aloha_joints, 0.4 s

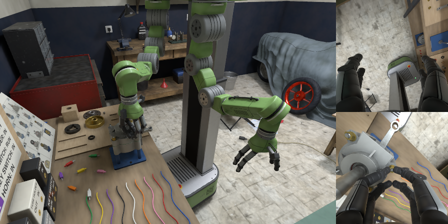R joints -48 40 25 42 129 136 56, 468 233 161, -1 0 -100, -51 86 0, 3, tips 18 -10 147, 18 10 147, -18 8 146, -18 -8 146. L joints 85 -14 46 80 59 -147 123, 114 573 70, 0 0 -100, 85 -53 0, 126, tips 18 74 147, 18 -74 147, -18 -74 147, -18 74 147. Torso joints 720. Base. Camera 693 832 645, -47 -71 -52, -83 55 -1
[1.485, -0.248, 0.806, 1.405, 1.037, -2.562, 2.138, 1.00, 0.018, 0.074, 0.147, 0.018, -0.074, 0.147, -0.018, -0.074, 0.147, -0.018, 0.074, 0.147, -0.834, 0.696, 0.440, 0.732, 2.252, 2.380, 0.974, 0.03, 0.018, -0.010, 0.147, 0.018, 0.010, 0.147, -0.018, 0.008, 0.146, -0.018, -0.008, 0.146, 0.720, 0.000, 0.000, 0.000]

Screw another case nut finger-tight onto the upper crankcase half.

[1.485, -0.247, 0.806, 1.404, 1.036, -2.562, 2.138, 1.00, 0.018, 0.074, 0.147, 0.018, -0.074, 0.147, -0.018, -0.074, 0.147, -0.018, 0.074, 0.147, -0.827, 0.700, 0.404, 0.776, 2.233, 2.402, 1.239, 0.00, 0.018, -0.004, 0.144, 0.018, 0.006, 0.145, -0.018, 0.007, 0.146, -0.018, -0.008, 0.146, 0.720, 0.000, 0.000, 0.000]
